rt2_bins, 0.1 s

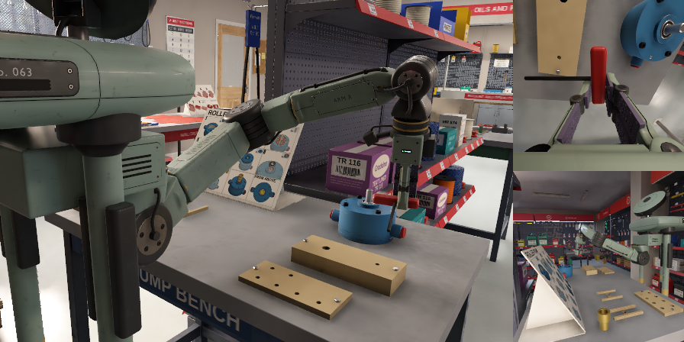R 650 -331 162, 24 4 -97, 94 23 24, 21. Base. Camera -161 -561 399, 78 58 -24, 61 -79 3

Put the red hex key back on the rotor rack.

0 127 129 129 129 123 115 255 128 128 128
